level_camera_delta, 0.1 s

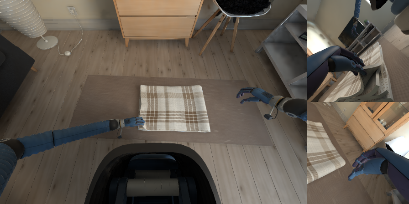R 574 628 307, -11 97 24, -41 -26 87, 27, tips 15 21 144, 23 63 142, 6 63 142, -11 63 138. L -90 891 209, 67 73 13, -71 68 -15, 4, tips 15 -28 144, 24 -46 143, 7 -48 144, -11 -42 138. Camera 981, 0 91 42, 100 0 0

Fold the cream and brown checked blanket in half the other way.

R500500500500500500501t500500500i500500500m500500500 L505487508505500479496t501478498i496512494m499508496r500499500
